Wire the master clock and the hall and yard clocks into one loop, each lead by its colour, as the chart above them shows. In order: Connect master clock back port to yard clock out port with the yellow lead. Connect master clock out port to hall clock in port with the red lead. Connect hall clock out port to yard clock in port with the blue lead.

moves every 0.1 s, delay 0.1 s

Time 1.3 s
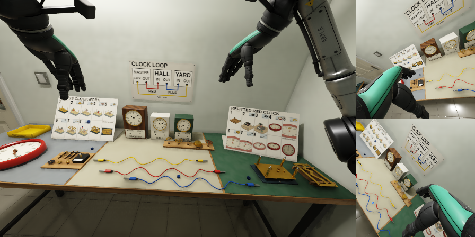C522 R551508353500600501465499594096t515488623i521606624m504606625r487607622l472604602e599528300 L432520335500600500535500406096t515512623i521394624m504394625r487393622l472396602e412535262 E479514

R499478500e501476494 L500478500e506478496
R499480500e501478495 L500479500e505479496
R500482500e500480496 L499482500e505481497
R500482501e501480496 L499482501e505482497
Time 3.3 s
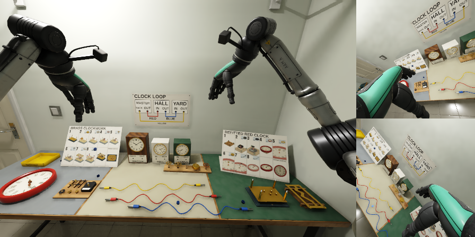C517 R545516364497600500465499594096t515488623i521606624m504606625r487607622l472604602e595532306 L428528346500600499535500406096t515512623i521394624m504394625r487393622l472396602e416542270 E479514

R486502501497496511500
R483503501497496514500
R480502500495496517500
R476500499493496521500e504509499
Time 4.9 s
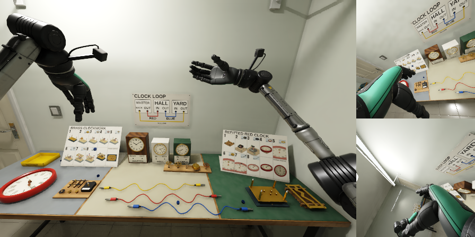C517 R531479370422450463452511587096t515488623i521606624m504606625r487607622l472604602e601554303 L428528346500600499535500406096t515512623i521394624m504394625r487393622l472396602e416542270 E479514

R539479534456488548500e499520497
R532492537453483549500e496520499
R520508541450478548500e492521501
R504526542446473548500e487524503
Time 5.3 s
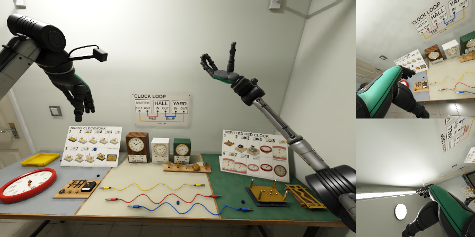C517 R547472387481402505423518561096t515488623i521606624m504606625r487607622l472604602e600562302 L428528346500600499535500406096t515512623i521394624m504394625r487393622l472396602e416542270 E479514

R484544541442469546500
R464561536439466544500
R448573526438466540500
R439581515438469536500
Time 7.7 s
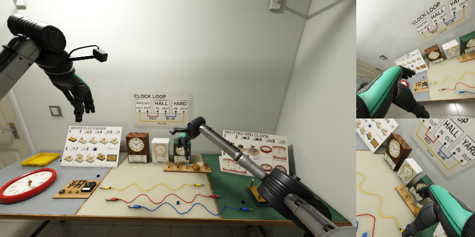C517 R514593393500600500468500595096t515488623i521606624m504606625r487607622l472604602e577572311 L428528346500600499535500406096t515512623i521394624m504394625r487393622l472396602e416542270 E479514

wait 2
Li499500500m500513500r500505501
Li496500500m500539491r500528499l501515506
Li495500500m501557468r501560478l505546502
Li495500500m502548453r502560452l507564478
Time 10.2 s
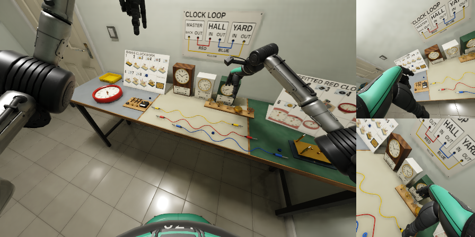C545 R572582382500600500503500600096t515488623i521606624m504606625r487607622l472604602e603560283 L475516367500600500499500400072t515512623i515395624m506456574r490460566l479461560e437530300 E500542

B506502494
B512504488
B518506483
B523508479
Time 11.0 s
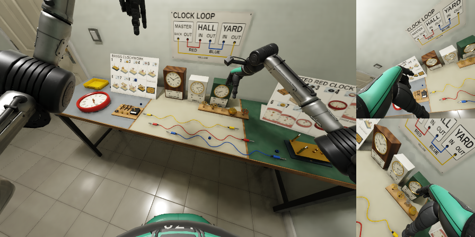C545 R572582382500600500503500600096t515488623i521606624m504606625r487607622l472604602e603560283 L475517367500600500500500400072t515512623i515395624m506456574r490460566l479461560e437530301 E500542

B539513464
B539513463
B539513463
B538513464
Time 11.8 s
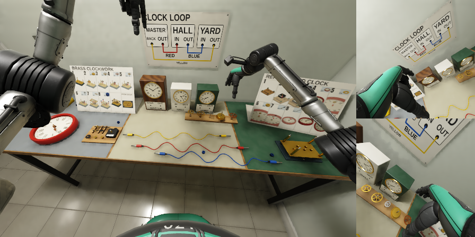C545 R572582382500600500503500600096t515488623i521606624m504606625r487607622l472604602e603560282 L475517367500600499499499400072t515512623i515395624m506456574r490460566l479461560e437530300 E500542

B520507481
B515505486
B509503491
hold
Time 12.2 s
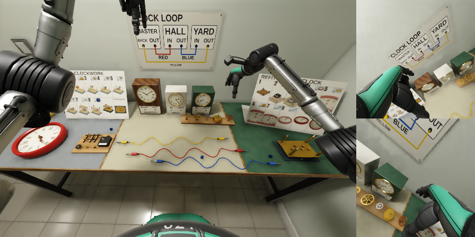C545 R572582382500600500503500600096t515488623i521606624m504606625r487607622l472604602e603560282 L475517367500600499499499400072t515512623i515395624m506456574r490460566l479461560e437530300 E500542

hold
hold
hold
hold
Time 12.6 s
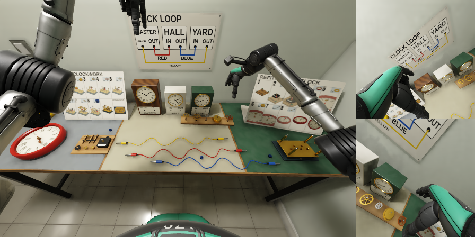C545 R572582382500600501503499600096t515488623i521606624m504606625r487607622l472604602e602560283 L475516367500600500499500400072t515512623i515395624m506456574r490460566l479461560e437530301 E500542

hold
hold
hold
hold
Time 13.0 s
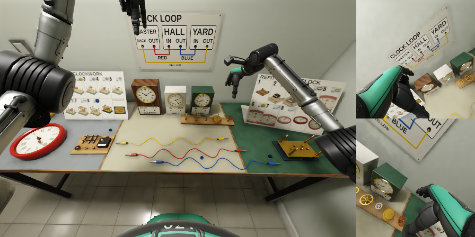C545 R572582382500600500503500600096t515488623i521606624m504606625r487607622l472604602e603560282 L475517367500600499500499400072t515512623i515395624m506456574r490460566l479461560e437530300 E500542

hold
hold
hold
hold
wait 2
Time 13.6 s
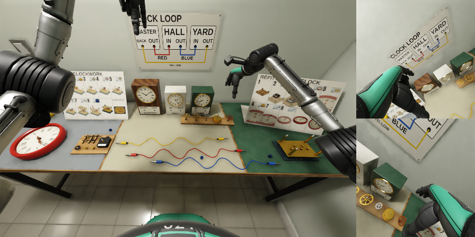C545 R572582382500600500503500600096t515488623i521606624m504606625r487607622l472604602e603560283 L475516367500600500499500400072t515512623i515395624m506456574r490460566l479461560e437530300 E500542

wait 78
R500507500t500501500i500499500m500499500r500499500l500499500 L497510497500500502500t500498501i500502501
R501516500t500502501i500498501m500497500r500497500l500498501 L492521494500500504500i500507502
R502526500t500504501i500498501m500498500r500497500 L486534490500499506500t500495501e473523494
R504531501500501500500t500504501i500496501m500498500 L482542487500499508500t500492501i500507501e460518489
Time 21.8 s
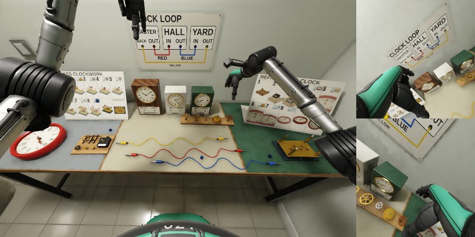C545 R572586382500600500503500600096t515489623i521604625m504605625r488605622l472603603e603562281 L473522366496600500500500400068t515511623i515399625m506456574r490460566l479461560e431536299 E500542

R504537501t500505501i500497501r500497500l500497502 L481546485499499509500i500505500e455513484
R504540500t500509502i500495501m500498500r500494500l500496502 L482547484499499509500t500493501i500506500e458509482
R504541499t500503500i500500499m500495500r500496500l500499501 L483549484499499508500t500491500e465513482
R504542498500501500500t500503500i500501499m500495500r500495500l500498501 L483552486499500508500t500493500i500506500
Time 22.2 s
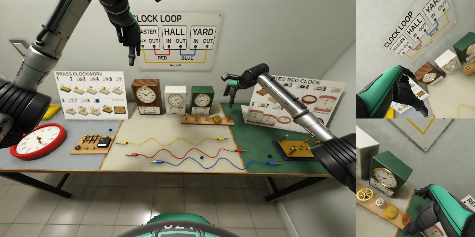C545 R574602382500600500503500600088t515497625i521597627m504603625r488600622l472599605e603568278 L465542360483599500501500400056t515503625i515407626m506456574r490460566l479461560e414542292 E500542

R502542497m500495500l501500500 L483550487499500509500i500510500
R500542496m500496500r500498500l500498501 L482548487499499509500t500497498i500511499
R500538497 L481548488499499509500t500492500i500510500
R500533499 L480549489499499509500t500489500i500505500
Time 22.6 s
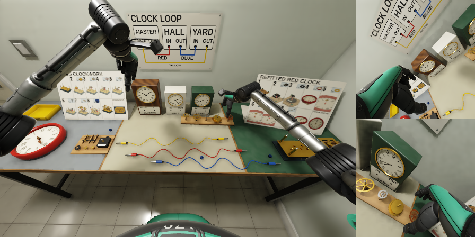C545 R575620381500600500504500600083t515498625i521595627m504597625r488596622l472599605e601573276 L457563354471596499502500400043t515495624i515418625m506456574r490460566l479461560e406551285 E500542

R500527500t500504500i500506498l500498501 L480550490499499509500t500489500i500505500
R500523500t499500500i500507498l500501500 L480549490500499509500t500490500i500507500
R501520501i500504498l500499501 L480546489500499509500t500491500i500511500e486510483
R500518500 L482542488500499509500t500491500i500506500e487507484
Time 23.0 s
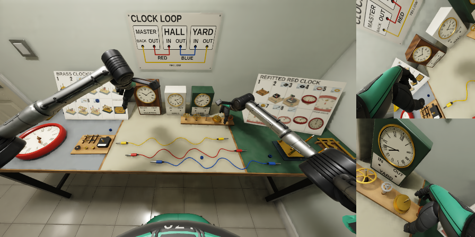C545 R575631381500600500504500600082t515500625i521597627m504596625r488597622l472598606e598576276 L448583350458591498504499400027t515482625i515425625m506456574r490460566l479461560e399557277 E500542

R500517499t500499500 L486533490500500507500t500491500i500505500
R500514499 L491523493500500504500t500496500i500504500
R500509500 L496512497t500499500i500502500
Rt500501500i501507498m500499500 L499504499500500501500t500494498i500507498m500500499r500500499l500500499
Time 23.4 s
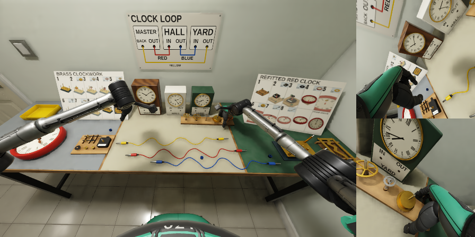C545 R575638381500600500504500600083t515498625i520595627m504596625r488596622l472597606e597578276 L442596346451587498504500400015t515474625i515432626m506456574r490460566l479461560e397559274 E500542

Rt500509501i500504499m500497500 L500500500t500498500i500502500m500500501r500500499l501500500
Rt501516501i500499500m500495500 Lt500495499i500505499m500500499l500500499
Rt501518501i500496501 Lt500492498i501508498m500500497r500500497l500500498
Rt500493499i500503498m500503500 Lt500501500i500499500m500500501r500500501l500500501
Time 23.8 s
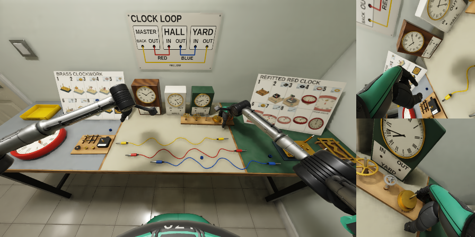C545 R575638381500600500504500600070t515508626i521594627m504592625r488597622l472597606e596578276 L442596346450587498504500400009t515470624i516436625m506456574r490460565l479461559e397559274 E500542

Rt499489499i501504498m500502500r500497500l501498501 Lm500500501r500500501l500500501
Rt499490499i500499498m500496500r500492500l501493503 Li499494502
Rt500495499m500488500r500488500l501492503
Rt500497499m500488500r500488500l500489502
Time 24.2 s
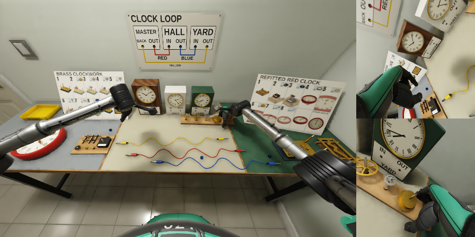C545 R575638381500600500504500600075t515502625i521592628m504591625r488591622l473593608e597578276 L442596346450587498504500400011t515471624i515434625m506456574r490460566l478461560e397559274 E500542

Ri500495499m500501500r500488500l500488501 Lt500501500
Ri500491499m500505500r500495500l500491500
Ri500490500r500495500l500497500
Ri500490500r500501500l500499500
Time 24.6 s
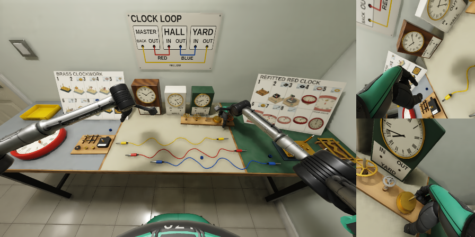C545 R575638381500600500504500600073t515499624i521584625m504590625r488580622l473579609e597578276 L442596346450587498504500400012t515472624i515434626m506456574r490460566l478461560e397559274 E500542

Rt500506501i501500500m500498500r500502500l500505500
Rt500511501i500499500m500496500
Rt501512501r500501500
Rt501511500i500497500m500496500r500499500l500499500
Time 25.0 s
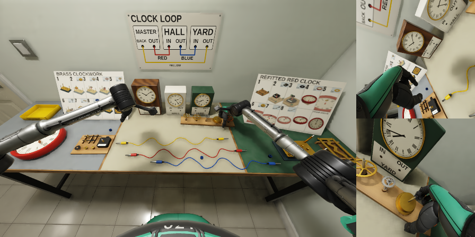C545 R575638381500600500504500600065t515505625i521582626m504587625r488582622l473584610e597578276 L442596346450587498504500400012t515472624i515434626m506456574r490460566l478461560e397559274 E500542

Rt501510500i500495500m500496500l500497500
Rt500511499i500492499m500496499r500498500
Rt500512499i500490499m500496499l500497500
Rt500514499i500489499m500496499r500498500
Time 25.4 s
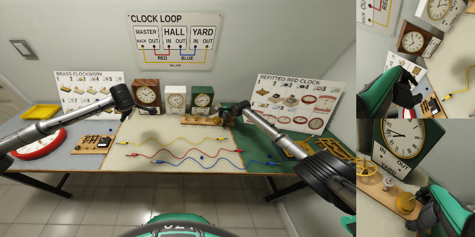C545 R575638381500600500504500600059t515508625i521582626m504582625r488580622l473579610e597578276 L442596346450587498504500400012t515472624i515434626m506456574r490460566l478461560e397559274 E500542

Rt501516499i500488499m500495500r500498500l500497500
Rt501518499r500498500
Rt501520498i499487498r500497500
Rt501521498i499486498m500495499
hold
Rt501519498i500488498
Rt501513499i500491499m500497500
R500500499t500507500i500493500m500499500r500499500
R503500493
R506500487500498500500
R509501482
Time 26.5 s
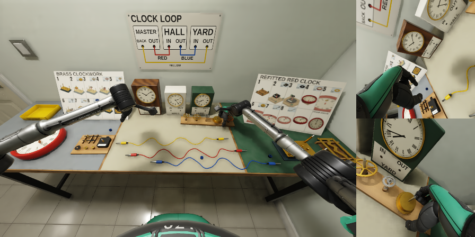C545 R575638379500600500504500600059t515508625i521582626m504582625r488578622l473578610e599578273 L442596346450587498504500400012t515472624i515434626m506456574r490460566l478461560e397559274 E500542

R510502481500497500500r500499500
R510502480500497500500t498507500
R510502481499497500500e518495485
R509502483499497500500r500499500
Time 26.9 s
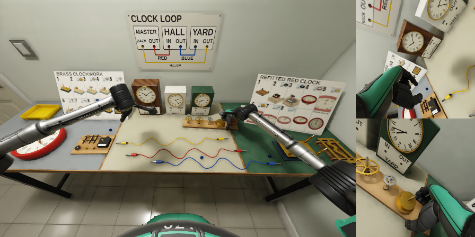C545 R579638372500600501500499600059t516508625i521582626m504582625r488578622l473578610e606578267 L442596346450587498504500400012t515472624i515434626m506456574r490460566l478461560e397559274 E500542

R509502487
R505502492
R503502496
hold
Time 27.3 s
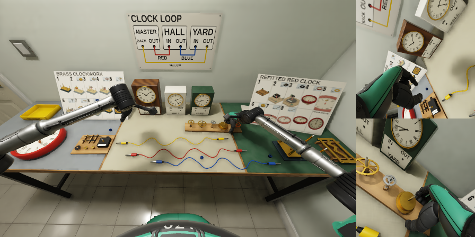C545 R582638368500600501498499600059t516508625i521582626m504582625r488578622l473578610e609576264 L442596346450587498504500400012t515472624i515434626m506456574r490460566l478461560e397559274 E500542

hold
R500500500500500500500t497507499r500499500
hold
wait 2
R500500500r500499500
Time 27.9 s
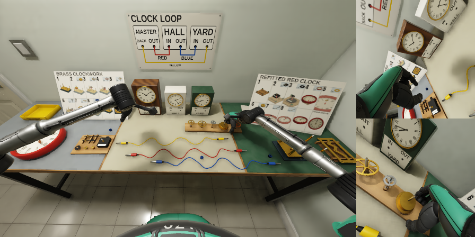C545 R582637368500600501498499600057t514509624i521581626m504581625r488577622l473578610e609576264 L442596346450587498504500400012t515472624i515434626m506456574r490460566l478461560e397559274 E500542

hold
Rt502508500i500493499m500497500l500498500
Rt502508500i500493499m500496500l500501500
Rt502508500i500494499m500495500
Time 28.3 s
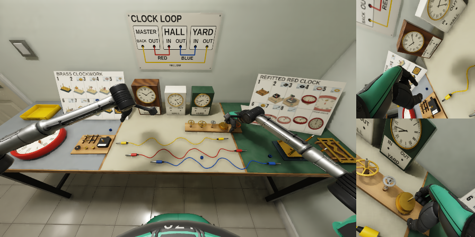C545 R582637368500600501498499600048t514514624i521576625m504579625r488576622l473577610e610576264 L442596346450587498504500400012t515472624i515434626m506456574r490460566l478461560e397559274 E500542

Rt502509500i500494500m500496500r500498499l500496500
Rt502510499i500493499
R500504499t501505500i500498500m500501500r500503500l500499500 L499503500
R501505498t501493501i500511501m500511501r500514501l499514499 L498507500
Rt501483500i500521500m500514501r500519501l499523496 L497511499500500501500
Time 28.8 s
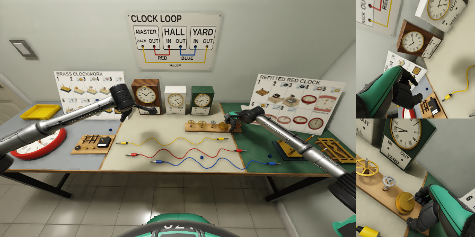C545 R582637368500600501498499600048t514514624i521576625m504578625r488576621l472575610e610576264 L442597346450587498504500400012t515472624i515434626m506456574r490460566l478461560e397560274 E500542

Rt501480500i500522500m500518500r500518500l501519496 L497513498500500502500
R500496499t501481498i500517498m500512499r500513499 L496515497500500502500
R500480500t500493499i500506499r500507499 L494517496500499502500
R500469499i500501500 L492520495500499502500
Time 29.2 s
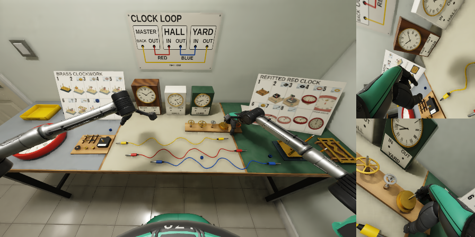C545 R582636367500600500498500600089t515494624i521599625m504597626r488597622l473597606e610575263 L440603345448586497504499400012t515472624i515434626m506456574r490460566l478461560e396561271 E500542

R501466499m500502500r500502500l500501500 L492522495500500502500
R499465498500499499500i500500501m500502500 L492523494500500503500
R496466496499499496500l499502499 L493524494500500503500
R489475491499499491500t500495499i500505499m500506500r500506500l499506497 L492524495500500503500
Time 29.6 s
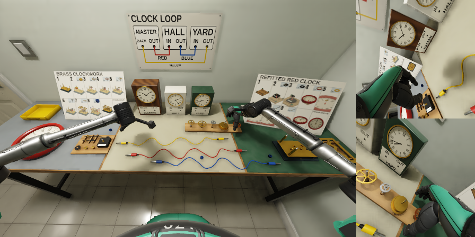C545 R582622367501600501497499600091t515494624i521600626m504599625r488600622l473598605e614571263 L437612343445584497505500400012t515472624i515434626m506456574r490460566l478461560e395564269 E500542

R483486484500500486500t500494499i500506498m500507500 L491522496500500502500
R478495479501500483500r500505500 L491522495500500502500
R476499477501499482500r500502500 L492521495500500502500
R477501476500499481500 L493520495500500502500e500502498
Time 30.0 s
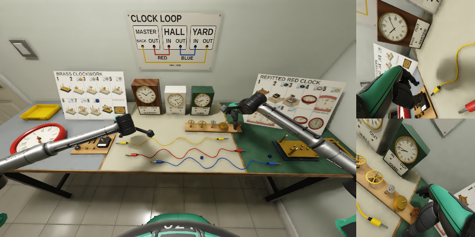C545 R575617360522598501497499600096t515488623i521606624m504606625r487606622l472604603e613572264 L433622341442582497505499400012t515472624i515434626m506456574r490460566l478461560e395566267 E500542

R479501477500499481500 L494519496500500502500
R480502477500499482500 L496516498500500502500
R480503478500499483500 L499514499
R485508484500500486500 L500510499
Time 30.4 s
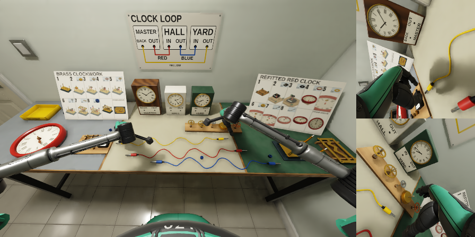C545 R568617350546589503496499600096t515488623i521606624m504606625r487607622l472604602e608575266 L431629340440580496505499400012t515472624i515434626m506456574r490460566l478461560e396568266 E500542

R491514491500500491500 L500507499
R496513496 L501504500
R499506499
hold
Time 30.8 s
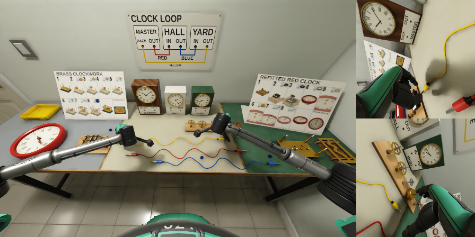C545 R564621346556583503495499600096t515488623i521606624m504606625r487607622l472604602e605578267 L431632339440580496505499400012t515472624i515434626m506456574r490460566l478461560e396569266 E500542

hold
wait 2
Ri499500500m500492500r500498500
Ri497500500m500470494r500475500l501490504
Ri495500500m501447474r501445484l504461505
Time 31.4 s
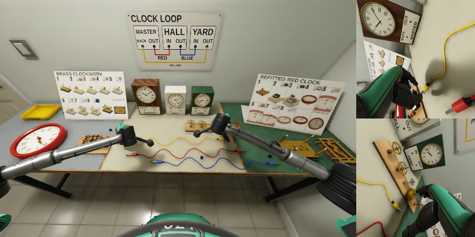C545 R564621347556583503495500600096t515488623i521606624m504602625r487605622l472604603e605578267 L431632339440580497505499400012t515472624i515434626m506456574r490460566l478461560e396569266 E500542

Ri495499500m502448453r502440459l507438484
Ri497499500m502468456r502460446l506448459
Rl503472455
Rl501496474
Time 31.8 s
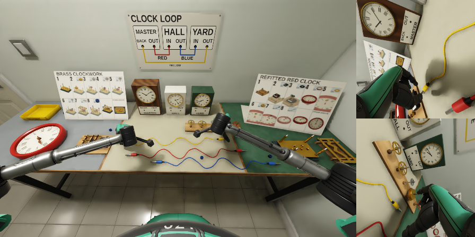C545 R564621347556583503495500600072t515488623i515605624m506544579r489541576l478539579e605578267 L431632339440580497505499400012t515472624i515434626m506456574r490460566l478461560e396569266 E500542

Rl501500491
Rr501500498
hold
R500500500t500506502i499494502l500501497
R500508499t500512502i499487502e500499501
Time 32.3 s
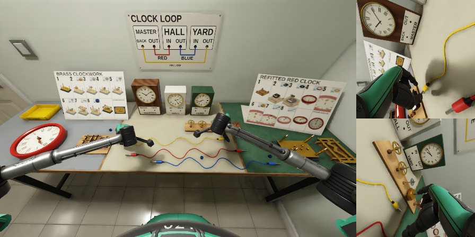C545 R564621347556583503495500600070t515489623i515605624m506543575r491540566l479538562e605578267 L431632339440580497505499400012t515472624i515434626m506456574r490460566l478461560e396569266 E500542

R499519499500500499500t500516501i500484501
R500523499
R500522498t500508499i500491499
R500514499t500509500i500489500
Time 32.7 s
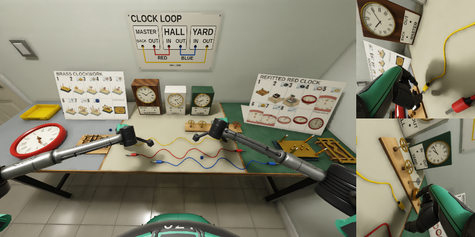C545 R564629346556583503495500600046t515505624i515588625m506543575r491540566l479539560e604579267 L431632339440580496505499400012t515472624i515434626m506456574r490460566l478461560e396569266 E500542

R500506499t500513500i500487500
Rt500512500i500487500
Rt500510500i500488500
Rt500509500i500490500
